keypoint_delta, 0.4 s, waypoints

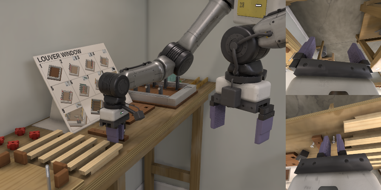R -90 424 970, 0 100 0, -47 0 -88, 20. L 197 255 624, 0 100 0, 66 0 -75, 94. Base. Camera 453, 0 28 96, 100 0 0

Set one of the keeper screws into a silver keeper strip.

R499501500498501496502501504 B500500500
